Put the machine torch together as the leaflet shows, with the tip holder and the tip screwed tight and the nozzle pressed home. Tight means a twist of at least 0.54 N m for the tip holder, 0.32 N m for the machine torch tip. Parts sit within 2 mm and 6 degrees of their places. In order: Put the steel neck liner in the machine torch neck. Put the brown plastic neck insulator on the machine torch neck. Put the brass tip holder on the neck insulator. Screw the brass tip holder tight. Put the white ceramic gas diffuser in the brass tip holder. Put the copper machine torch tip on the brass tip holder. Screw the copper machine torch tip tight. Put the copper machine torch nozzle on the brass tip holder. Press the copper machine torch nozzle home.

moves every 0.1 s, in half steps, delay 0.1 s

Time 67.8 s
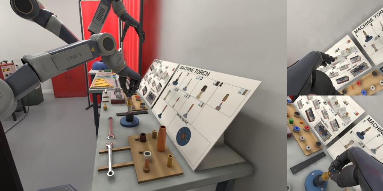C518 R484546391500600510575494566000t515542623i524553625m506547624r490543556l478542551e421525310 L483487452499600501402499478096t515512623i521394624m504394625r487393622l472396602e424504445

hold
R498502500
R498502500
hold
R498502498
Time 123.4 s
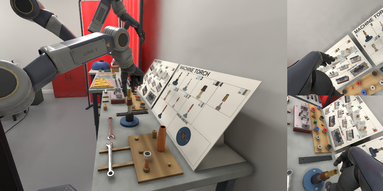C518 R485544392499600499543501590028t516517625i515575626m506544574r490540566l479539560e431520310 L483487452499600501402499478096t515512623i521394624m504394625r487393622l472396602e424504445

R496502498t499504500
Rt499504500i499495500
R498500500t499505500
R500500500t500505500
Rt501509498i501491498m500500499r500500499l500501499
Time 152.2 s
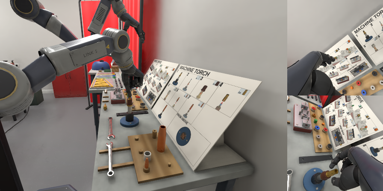C518 R485545392499600499543501590004t503533624i527560625m507544571r490541563l479540556e430521310 L483487452499600501402499478096t515512623i521394624m504394625r487393622l472396602e424504445

Rt506509499i496491498
Rt508509498i494490497
Rt507505500i496495499
Rt507504499
Rt508504499i497496498
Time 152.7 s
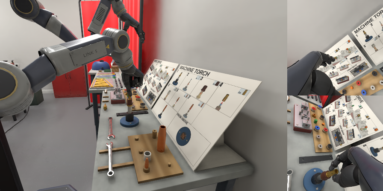C518 R485545392499600499543501590000t506540624i524554625m507544571r490541563l479540556e430521311 L483487452499600501402499478096t515512623i521394624m504394625r487393622l472396602e424504445

Rt508505498i496495497
R498500498t509505498
Rt509506498i496494497
Rt509507497i497493497
Rt508508497
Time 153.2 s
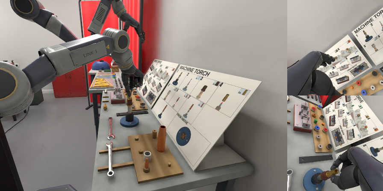C518 R485545392499600499543501590000t511536624i519558625m507544571r490541563l479540556e430521310 L483487452499600501402499478096t515512623i521394624m504394625r487393622l472396602e424504445

hold
Rt502498500i498502500
Rt502495500i499505500
Rt501495500i499505500
Rt496496500i503503500
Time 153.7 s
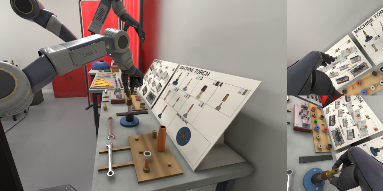C518 R485545392499600499543501590006t515532624i516562625m507544571r490541563l479540556e430521310 L483487452499600501402499478096t515512623i521394624m504394625r487393622l472396602e424504445

Rt491500500i508499500
Rt488505500i511496500
Rt489507500i509494500
Rt496508500i503493500
Rt504509499i498491498
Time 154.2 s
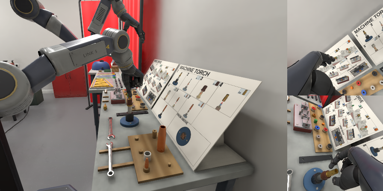C518 R485545392499600499543501590002t502535624i528559625m507544571r490541563l479540556e430521310 L483487452499600501402499478096t515512623i521394624m504394625r487393622l472396602e424504445

Rt509510499i495490497
Rt509505500i496494498
hold
Rt508503499i497495498
Ri496495498
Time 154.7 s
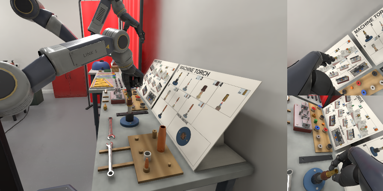C518 R485545392499600499543501590000t506540624i524555625m507544571r490541563l479540556e430521310 L483487452499600501402499478096t515512623i521394624m504394625r487393622l472396602e424504445

Rt509505498
Ri496494497
Rt509507497i496494497
Rt509508497
Ri498492497
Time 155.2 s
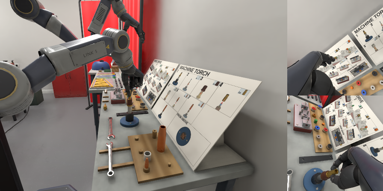C518 R485545392499600499543501590000t511536624i518558625m507544571r490541563l479540556e430521310 L483487452499600501402499478096t515512623i521394624m504394625r487393622l472396602e424504445

Rt503498500i498501500
Rt502496500i498504500
Rt501495500i499505500
Rt498496500i501504500
Rt493499500i506501500
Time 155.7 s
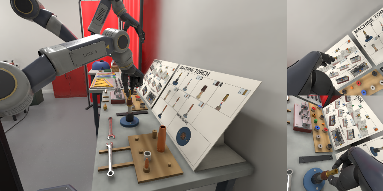C518 R485545392499600499543501590007t515531624i515563625m507544571r490541563l479540556e430521310 L483487452499600501402499478096t515512623i521394624m504394625r487393622l472396602e424504445

Rt489503500i511497500
Rt489506500i511494500
Rt494507500i506493500
Rt501508500i499492499
Rt507510499i495490498
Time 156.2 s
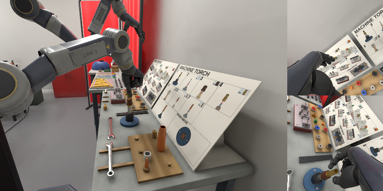C518 R485545392499600499543501590000t502536624i528557626m507544571r490541563l479540556e430521310 L483487452499600501402499478096t515512623i521394624m504394625r487393622l472396602e424504445

Rt508509498i495491497
Rt508504499i497495498
Ri497495498
Rt508504499i497495498
Rt508505498i496495497
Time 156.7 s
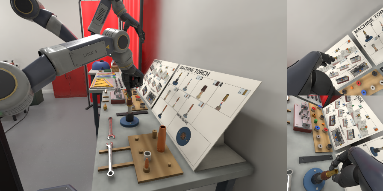C518 R485545392499600499543501590000t507539624i524555625m507544571r490541563l479540556e430521310 L483487452499600501402499478096t515512623i521394624m504394625r487393622l472396602e424504445

Rt509505498i496495497
Rt509506498i496494497
Rt509507497i497493497
Ri498492497
Rt507509497
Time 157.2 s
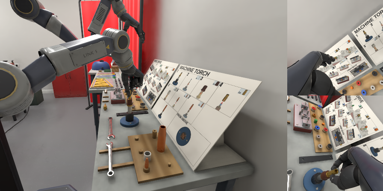C518 R485545392499600499543501590001t512535624i517559625m507544571r490541563l479540556e430521310 L483487452499600501402499478096t515512623i521394624m504394625r487393622l472396602e424504445

Rt502497500i498503500
Rt502494500i499505500
Rt500495500i500505500
Rt495497500i504503500
Rt490502500i509499500
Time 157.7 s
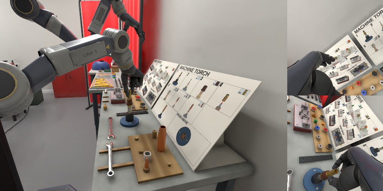C518 R485545392499600499543501590008t516531624i516563625m507544571r490541563l479540556e430521310 L483487452499600501402499478096t515512623i521394624m504394625r487393622l472396602e424504445

R498500500t487505500i511495500
Rt491507500i508493500
Rt498508500i502493500
Rt505509499i496491498
Rt509510499i495490497
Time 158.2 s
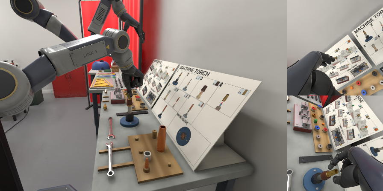C518 R485545392499600499543501590000t502537624i528557625m507544571r490541563l479540556e430521310 L483487452499600501402499478096t515512623i521394624m504394625r487393622l472396602e424504445

Rt508505499i496494498
Rt507504499
Rt508504499i497495498
Rt508504499i496495498
Rt509505498i496495497
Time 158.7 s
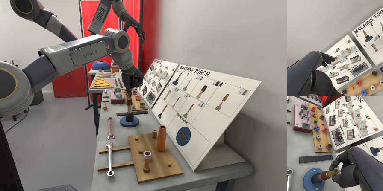C518 R485545392499600499543501590000t507539624i523555625m507544571r490541563l479540556e430521311 L483487452499600501402499478096t515512623i521394624m504394625r487393622l472396602e424504445

Rt509506498i496494497
Rt509507497i497493497
Rt509508497
hold
Rt503498500i498502500
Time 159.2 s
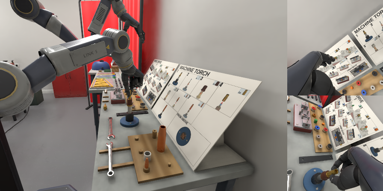C518 R485545392499600499543501590001t512535624i517558625m507544571r490541563l479540556e430521311 L483487452499600501402499478096t515512623i521394624m504394625r487393622l472396602e424504445

Rt502495500i498505500
Rt501495500i498505500
Rt497496500i502504500
Rt492500500i508500500
Rt488504500i511496500
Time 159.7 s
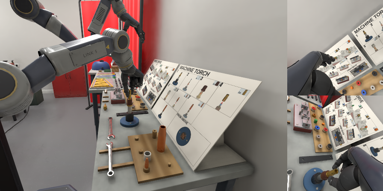C518 R485545392499600499543501590009t513530624i517564625m507544571r490541563l479540556e430521310 L483487452499600501402499478096t515512623i521394624m504394625r487393622l472396602e424504445

Rt489507500i510494500
Rt495507500i504493500
Rt503509499i499492498
Rt508510499i495490498
Rt509506499i495493498
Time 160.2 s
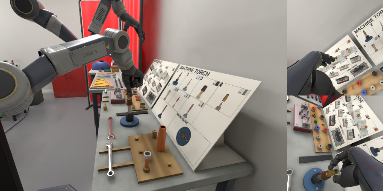C518 R485545392499600499543501590000t503538624i527555625m507544571r490541563l479540556e430521311 L483487452499600501402499478096t515512623i521394624m504394625r487393622l472396602e424504445

hold
Rt508504499i497496498
Ri497495498
Rt508505498i496495497
Rt509506498
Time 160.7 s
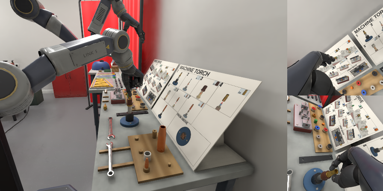C518 R485545392499600499543501590000t507538624i522556626m507544571r490541563l479540556e430521311 L483487452499600501402499478096t515512623i521394624m504394625r487393622l472396602e424504445

Rt509507497i496494497
Rt509508497
hold
Rt504499500i499501500
Rt502497500i498503500
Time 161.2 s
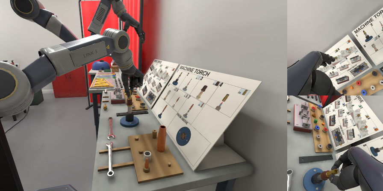C518 R485545392499600499543501590001t514535624i517559625m507544571r490541563l479540556e430521311 L483487452499600501402499478096t515512623i521394624m504394625r487393622l472396602e424504445

Rt502495500i499505500
Rt499496500i500504500
Rt494498500i505502500
Rt489502500i510498500
Rt488506500i511495500
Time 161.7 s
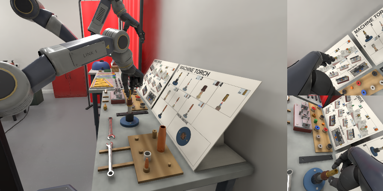C518 R485545392499600499543501590009t512530624i519563625m507544571r490541563l479540556e430521310 L483487452499600501402499478096t515512623i521394624m504394625r487393622l472396602e424504445

Rt492507500i507494500
Rt500508499i501493499
Rt506509499i496490498
Rt509509498i495490497
Rt508504500i496494499
